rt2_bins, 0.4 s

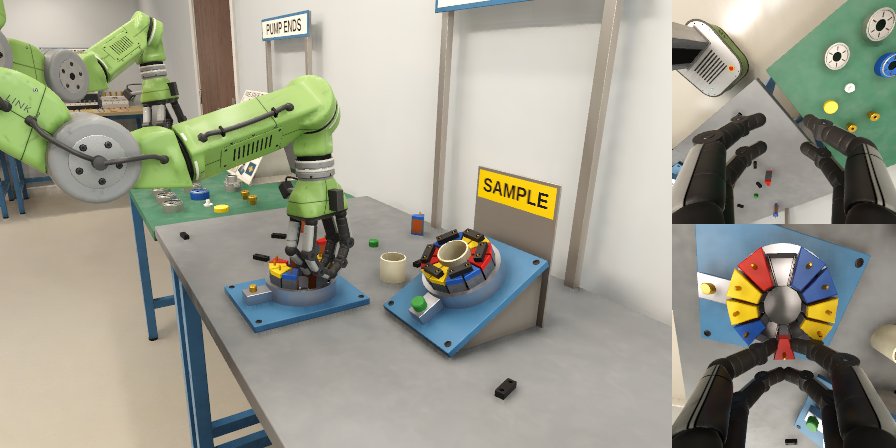R 482 -169 946, 2 -8 -100, 97 25 0, 10, tips 18 -12 145, 18 13 145, -18 5 143, -18 -5 143. L 387 459 1079, 11 -9 -99, 64 77 0, 40, tips 18 28 147, 18 -28 147, -18 -28 146, -18 28 147. Base. Camera 143 -831 1263, 46 83 -31, 87 -48 -1

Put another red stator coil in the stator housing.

0 128 128 126 128 128 128 255 128 128 128 128 128 128 128 128 128 128 128 128 128 128 128 128 128 128 174 128 128 128 128 128 128 128 128 128 128 128 128 128 128 128
